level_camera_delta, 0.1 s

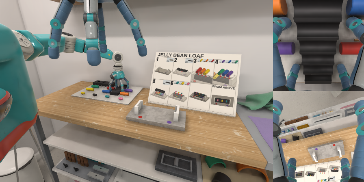R -62 21 239, 0 100 0, -14 0 99, 126, tips 0 -73 123, 72 0 123, 0 72 123, -72 0 123. L -121 325 873, 0 100 0, -90 0 -43, 106, tips 0 60 123, 59 0 123, 0 -59 123, -59 0 123. Base. Camera 348, 0 37 93, 100 1 0

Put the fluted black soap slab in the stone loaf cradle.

R500500500 L500500500500500500491t500491500i492500500m500508500r508500500 B500500500
